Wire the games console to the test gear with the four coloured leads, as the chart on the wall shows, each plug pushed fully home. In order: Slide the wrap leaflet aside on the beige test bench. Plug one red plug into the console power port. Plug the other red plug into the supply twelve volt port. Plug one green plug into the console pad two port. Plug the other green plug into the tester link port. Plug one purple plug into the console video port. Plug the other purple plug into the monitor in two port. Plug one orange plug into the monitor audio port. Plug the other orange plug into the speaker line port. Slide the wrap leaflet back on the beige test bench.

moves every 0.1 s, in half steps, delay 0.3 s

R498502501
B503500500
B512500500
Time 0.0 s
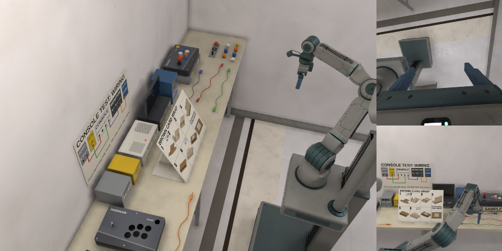C546 R652792614500600500533500594110e712755555

B524500500
R491502502 B537500500
B548500500
B557500500
B564500500
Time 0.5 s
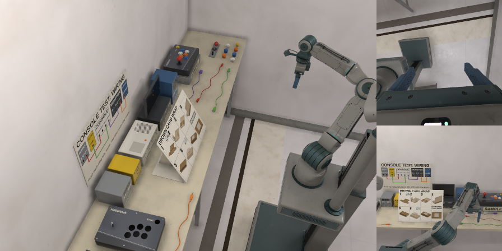C546 R644792617500600500533500594110e704756558

B569500499
B571500500
B569500500
B566500500
B560500500
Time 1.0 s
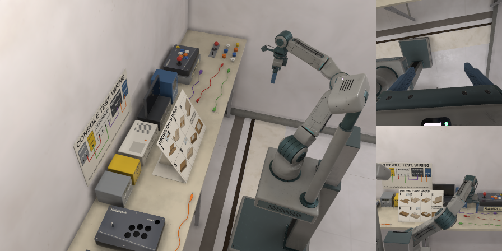C546 R617792627500600500533500594110e681755566

B553500500
B543500500
B533500499
B519500499
hold
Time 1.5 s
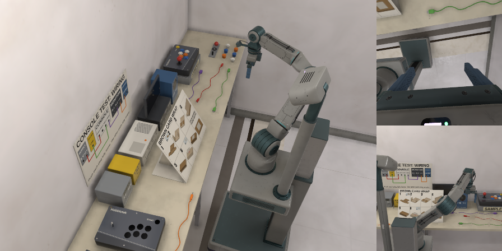C546 R583793639501600499533500594110e646755578

hold
hold
hold
hold
hold
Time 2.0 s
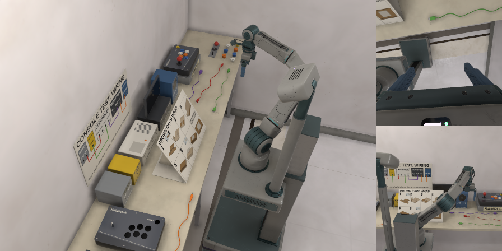C546 R582791638500600500534500594110e642755579

hold
R504498489
R502496496e499496506
R500482500e498482507
R501464502e498466504
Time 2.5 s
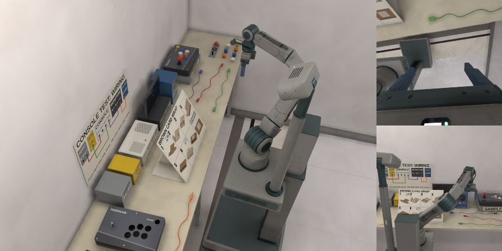C546 R582792639500600500533500594110e643755579

R502450499e497456503
R502446493e496452501
R502448490e495454504
R502456496e498458507
R502464499e499460508
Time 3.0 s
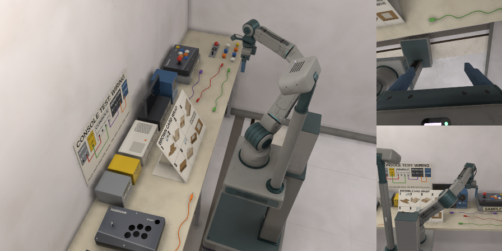C546 R581784640500600499533501594110e642749579

R502478499e504470507
hold
hold
hold
hold
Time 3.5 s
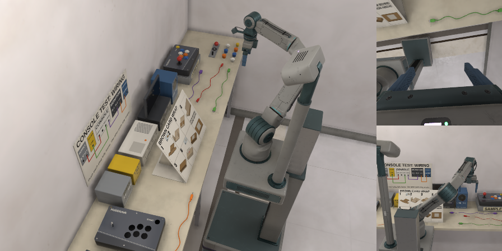C546 R581774640500600499533501594110e643738579

hold
R495502491500498500500
R488504486499494498496
R475508476496488498500
R460510468493482498494
R444514458492476496500
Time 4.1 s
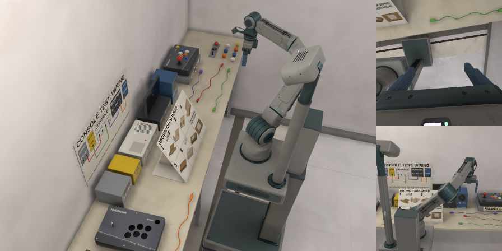C546 R581775639500600499533501595107e642738579

R432518450491470495495
R424520443489466493500e458502540
R423518445489466493494e453504544
R423518445489468496500
R425518445489468496494
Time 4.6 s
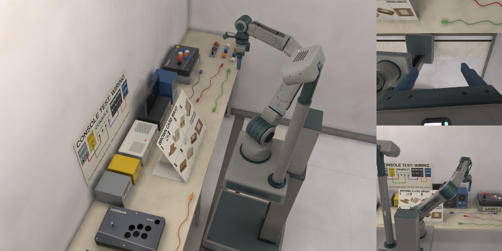C546 R570777632504600494516506598095e638737582

R427520444489468496500
R425520445491468495495
R424520446489468496500e431510545
R425518445489466496494e428512545
R427518446489466496500e424514543
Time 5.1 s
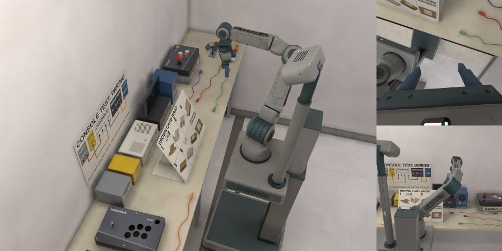C546 R548783617512598486485516598078e621736593

R427518446491468495495e417514538
R425518445489468493500
R424518446488468495494e409510522
R424518446489468496500e408510514
R425518445489468496495
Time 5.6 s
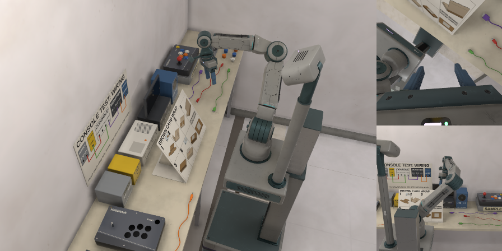C546 R529787604522596482459526587067e601739603

R425518445489466496500e404512504
R425518448489466496494e403506493
R427516446491468495500
R427516446491468495500e402520488
R425518448489468496500e402520480
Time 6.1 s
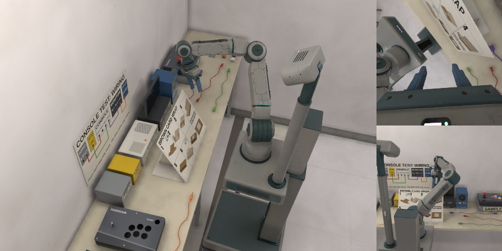C546 R511791592531593480439536571056e581741605

R425518448489468496500e402528480
R427518446491468495500e402528473
R428520451491468495500e405526464
R437518456492472496500e422526466
R452514464493478498500
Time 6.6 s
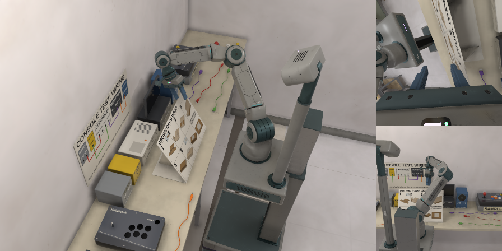C546 R490795578542589482423546545050e550747598

R470510476494486499500
R481506487497490500500
R491504492
hold
R502500496
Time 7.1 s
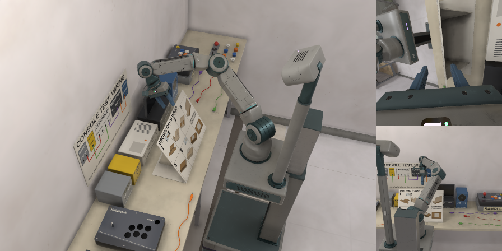C546 R477799570549586485418551525050e535752592

R503500497
hold
hold
hold
R503502495
R502502493
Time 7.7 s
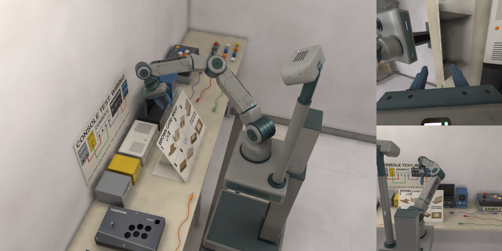C546 R476799570549586486417551524050e535753592

hold
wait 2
R503504497
R505510496500500500496
R507518496
R509526495500500500490
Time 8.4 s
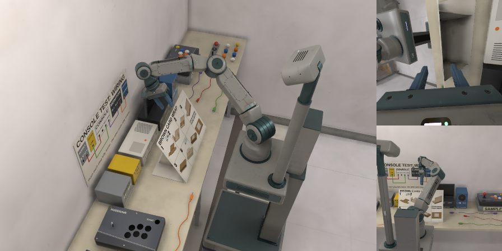C546 R477799569549586486417551524050e535753592

R512536495
R515542493500500500495
R518546493
R521544491501500502495
R524544491
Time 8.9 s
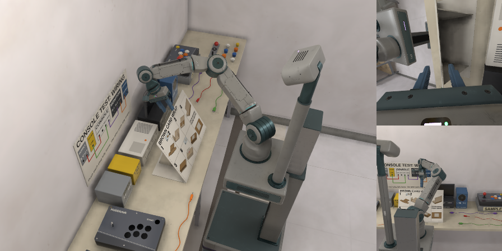C546 R479806569549586486417551524035e537754594

R525540490
R521536491
R516528492
R513520494
R509512495
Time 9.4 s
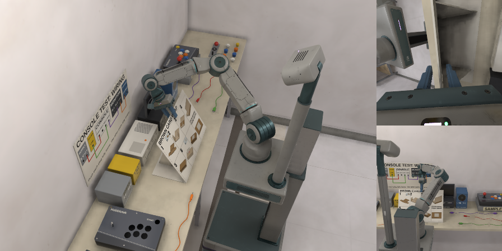C546 R484817567548586486417550524030e540756598

hold
R502502496
hold
hold
hold
R500502497500500500470
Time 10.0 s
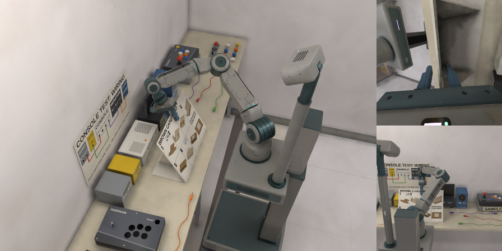C546 R486819566548586486417550524030e541756600

hold
hold
R503500497
R503500497
hold
hold
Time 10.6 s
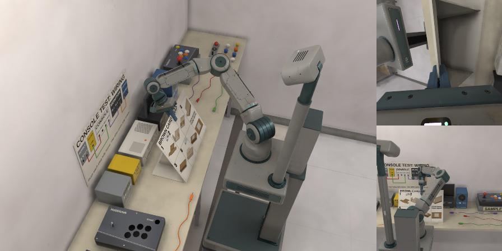C546 R486820566548586486417550524003e541756600

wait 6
R500498497
hold
R500496497
R503496497
R503494497
hold
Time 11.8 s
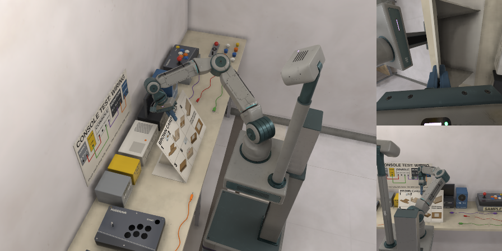C546 R486819566548587486417550524003e541756600

R500494497
R500494497
R502494496
R502492496
R502492496
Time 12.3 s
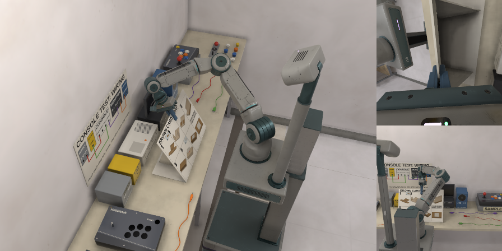C546 R486818567548587486417550524003e541755599

R500492497
hold
R503498497499500498500
hold
hold
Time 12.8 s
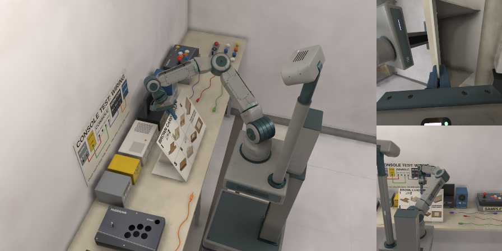C546 R486817566548587486417550524003e541755599

hold
R502498496
R506498495
R513500494
R519500492
R526498491
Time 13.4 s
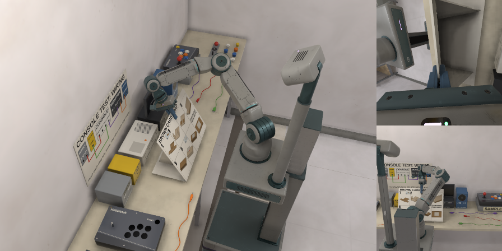C546 R486816566548586486417550524003e542755599

R531498487
R534500487
R534500487e525482502
R532498489e527482501
R532498489e527486504
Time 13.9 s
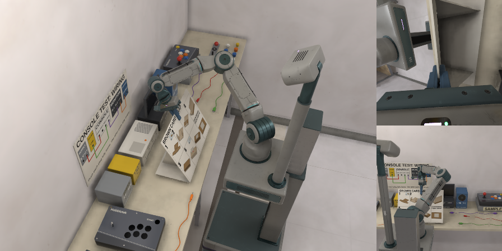C546 R492816565548586486417550524003e545753600

R532498489
R531500487
R531500487
R533500486
R534502487
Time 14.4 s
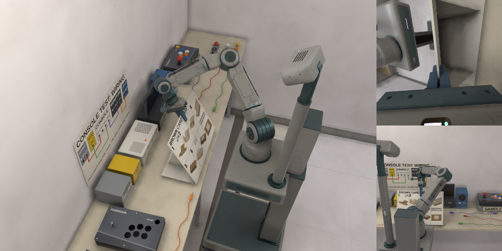C546 R500816562548586486417550524003e553748601

R534506487
R525510490
R515512493
R505510496
R502508499
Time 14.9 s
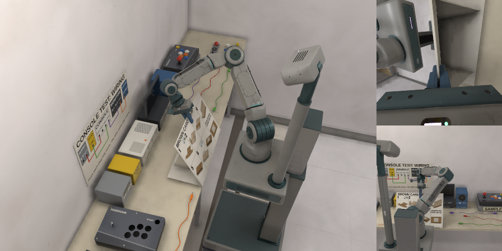C546 R508817560548586486417550524003e558746602

hold
hold
hold
hold
hold
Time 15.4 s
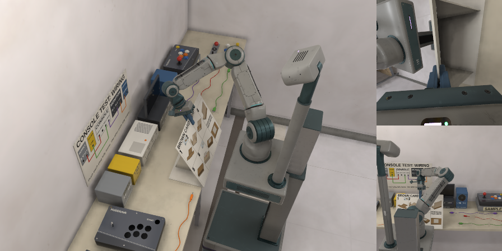C546 R508819560548586486417550524003e558746602

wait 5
R503502497
hold
R500502497
R500502497
hold
R500500497
hold
hold
hold
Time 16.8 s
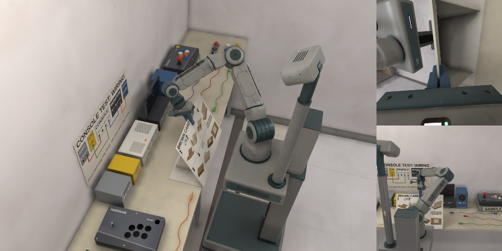C546 R508820560549586486417551524003e558746602

hold
hold
R503502497500500500527
hold
hold
R502500496
hold
hold
R500502497
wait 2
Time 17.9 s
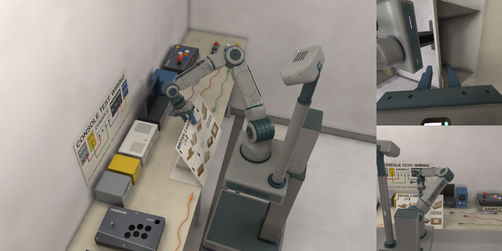C546 R509819560549586486417551524030e558746602

hold
R499494498
R492482499
R483464501
R474448503
R468436506
R465434511
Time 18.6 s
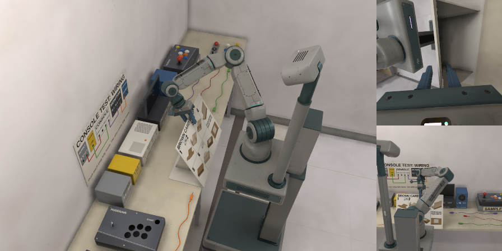C546 R507817560549586486417551524030e557746601

R470452520504502505500
R476472530505502509503
R488486551505504512500
R496490573504504515500
R507494596506504516500
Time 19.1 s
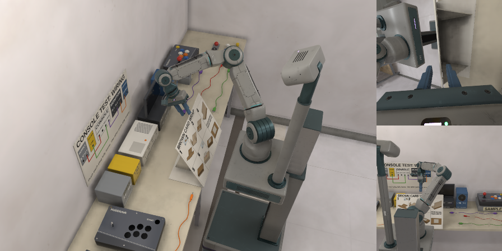C546 R499803564547587486416549526030e556743598

R514496608507504515500
R518496612507504515500
R520498611506504513500
R522500601506504513500
R523504593506504513500
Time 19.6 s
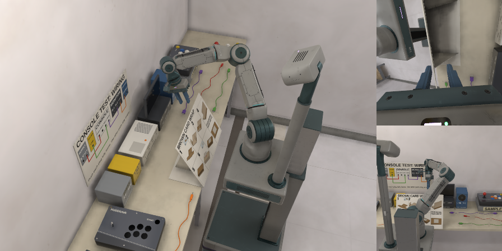C546 R499801586535593489412537530033e568743604

R523510590506504513500
R523516590506504510500
R524524592506504510500
R525530589505502512500
R526536588505502512500
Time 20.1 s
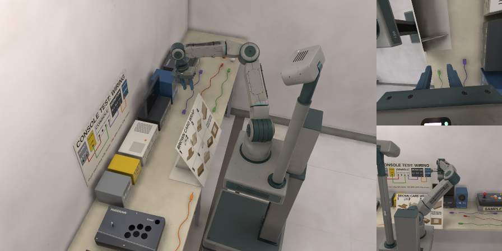C546 R504801610524597491410526534033e578745608

R528538586506504510500
R525544583506504510500
R526546578505504512503
R525548570505502512500
R521548563506502510500
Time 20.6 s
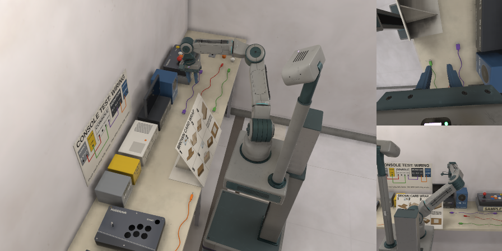C546 R510809633515599495409516538033e587751613

R516552554505502509500
R516556547502502506500
R516564544503502503500
R515572540503502503500
R515582537
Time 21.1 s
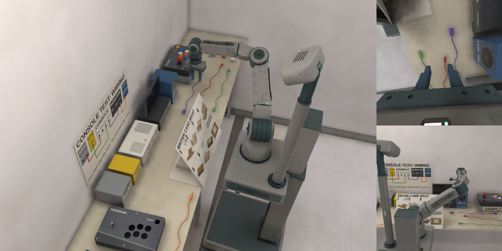C546 R516821651506600498409506540036e594760618

R515586534501500504500
R514592530503500503500
R513594525503502503500e502542514
R510584518503502503500e496526508
R506568513e494524508
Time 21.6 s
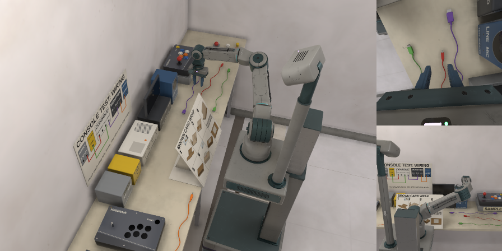C546 R519842663503600499409503542036e597773624

R502546506e495524507
R501530502501500502500e497520505
R502514499
hold
hold
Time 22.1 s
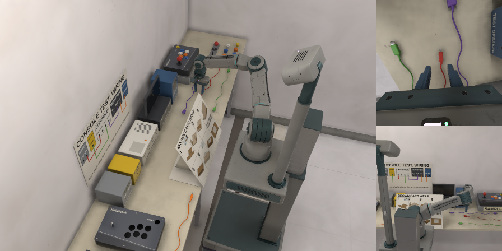C546 R521859667501600500409501542036e596778626

R500502497
R500506497500500500497e493500501
R500514497e493502501
R500522500500500500496e494510502
R500532500e494520505
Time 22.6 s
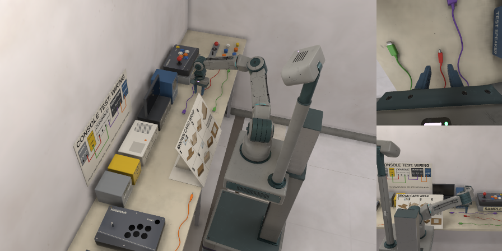C546 R521861667501600500409501542034e596779626

R499536498500502500500e494522505
R499534498e493518504
R500528497e488508502
R500518497e487500500
R502510499e489496499
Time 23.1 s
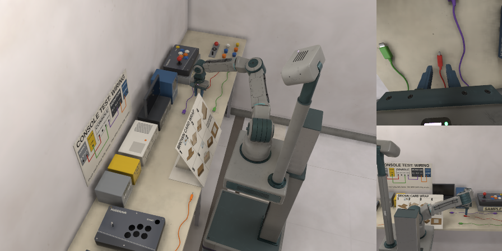C546 R521869668501600500410501543029e594781627

Re494498499
R502502499
hold
hold
hold
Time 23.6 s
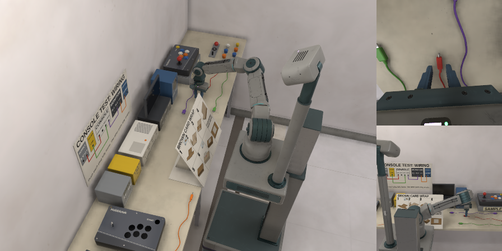C546 R521871668501600500410501543029e592780627

hold
hold
R500502497
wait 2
R500502497
R502504496
hold
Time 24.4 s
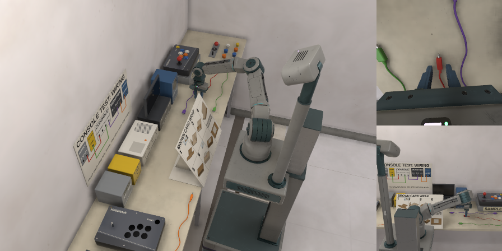C546 R520872668501600500410501543029e591780627

R503502497
R502502499
R502504499
hold
R500502497
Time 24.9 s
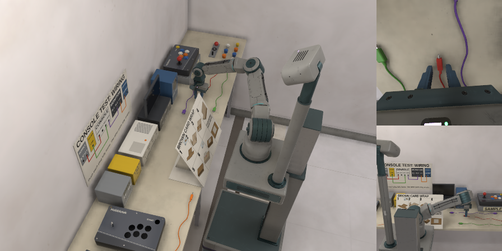C546 R520872668501600500410501543029e592781627

R500502497
hold
R502504499
hold
R502502496
R502502496
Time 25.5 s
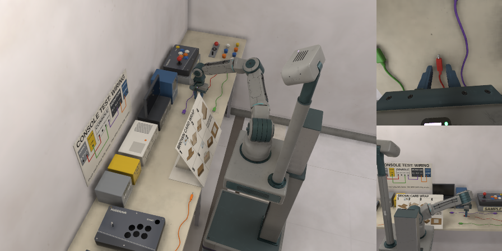C546 R520873668501600500410501543029e591781627

hold
R502504499
hold
hold
hold
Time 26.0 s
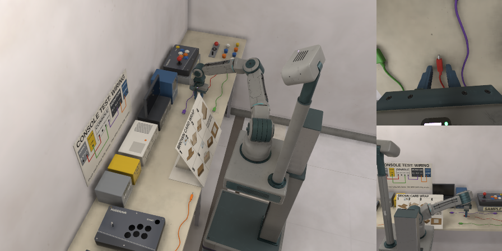C546 R520873668501600500410501543029e591781627

hold
R499502496
hold
R501504494
hold
R502502496
R500502497
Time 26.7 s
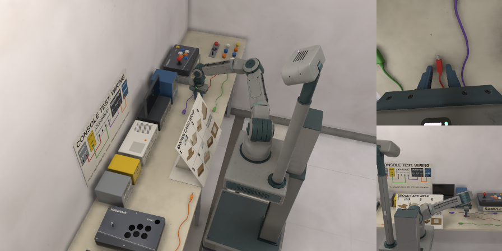C546 R520874668501600500410501543029e591782627

hold
R500502497
hold
R500502497
hold
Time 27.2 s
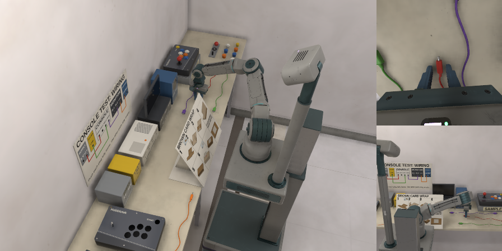C546 R520875667501600500410501543029e591782627

R503504497
hold
hold
R500502497
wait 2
R502502496
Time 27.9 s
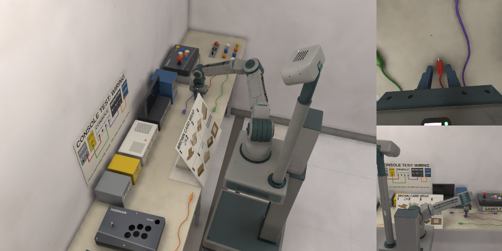C546 R520875667501600500410501543029e591782627

hold
R500502497
hold
hold
R502500499501500502493
R502498499501500502484
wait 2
R500500497500500500494
